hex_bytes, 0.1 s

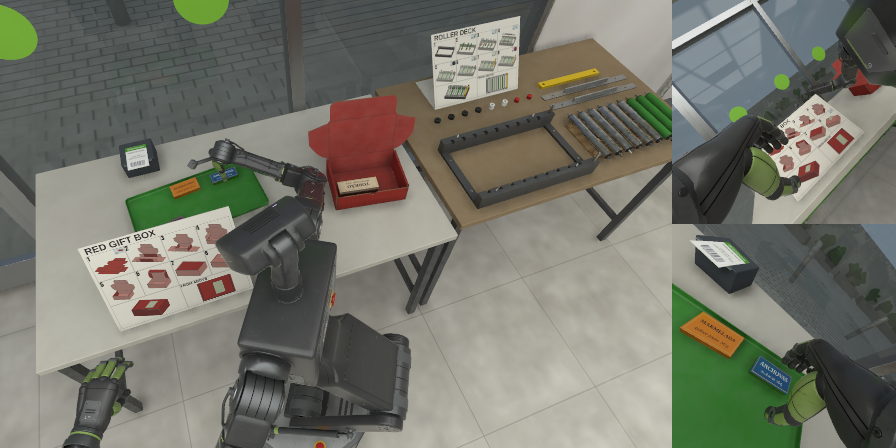R -391 1227 1044, 1 100 2, -44 -1 90, 69, tips 15 5 124, 21 89 125, 4 89 125, -13 90 122, -27 89 109. L -455 1036 260, 2 79 62, -3 62 -79, 51, tips 15 -14 124, 21 -79 125, 4 -80 125, -12 -80 122, -28 -82 109. Base. Camera 1319, 2 83 55, 100 -2 0

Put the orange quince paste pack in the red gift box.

9528667F67F180E7DB43F8008008008008008008008008008008008008008008007FC80180180080080078E800800800800800800800800800800800800800800800800800800
